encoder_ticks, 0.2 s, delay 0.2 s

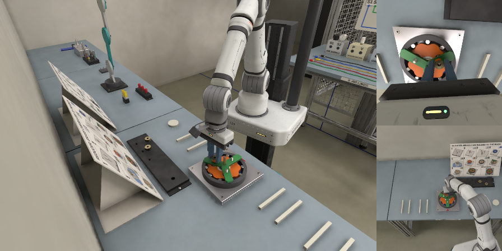R joints -12 22 110 0 47 -161, 536 102 78, 1 0 -100, -12 -99 0, 23. Torso joints 455. Camera 1033 436 619, -61 -55 -56, -65 76 -4
1909,2298,3302,2046,2584,216,23,455

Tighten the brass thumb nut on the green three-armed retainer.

1909,2299,3300,2048,2587,773,13,455
